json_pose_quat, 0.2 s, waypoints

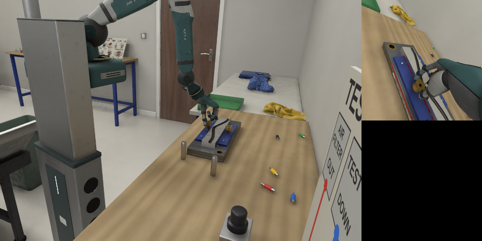R 391 -339 77, 0 0 -100, 68 -74 0, 6, tips -3 32 124, 32 61 125, 6 45 70. Base. Camera -550 -836 490, 77 53 -36, 58 -82 4
{"arm": {"position": [0.391, -0.339, 0.077], "rotation": [0.001, 0.932, 0.363, 0.000], "gripper": 0.006, "thumb": [-0.003, 0.032, 0.124], "index": [0.032, 0.061, 0.125], "middle": [0.006, 0.045, 0.070]}, "base": [0.000, 0.000, 0.000]}

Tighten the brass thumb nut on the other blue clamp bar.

{"arm": {"position": [0.391, -0.339, 0.076], "rotation": [0.001, 0.933, 0.361, 0.001], "gripper": 0.000, "thumb": [0.009, 0.040, 0.124], "index": [0.025, 0.052, 0.122], "middle": [0.006, 0.045, 0.069]}}
